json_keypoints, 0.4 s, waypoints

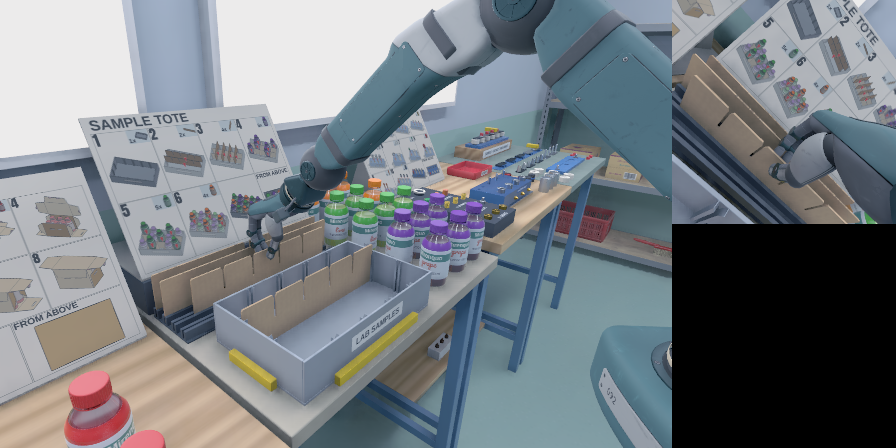R 584 -423 59, 8 -12 -99, 79 -60 13, 11, tips 15 34 124, 21 60 125, 4 60 126. Base. Camera 438 308 412, 1 -93 -37, -100 -2 3
{"arm": {"points": [574.6, -408.7, 177.9, 572.1, -413.2, 57.0, 596.6, -431.9, 61.2], "thumb": [15.0, 33.9, 124.1], "index": [21.3, 59.7, 125.2], "middle": [4.2, 60.4, 125.6]}, "base": [0.0, 0.0, 0.000]}

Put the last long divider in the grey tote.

{"arm": {"points": [575.8, -408.9, 172.8, 576.6, -415.4, 52.5, 592.3, -427.5, 55.0], "thumb": [15.1, 39.8, 124.1], "index": [21.3, 52.8, 125.2], "middle": [4.1, 53.4, 125.5]}}
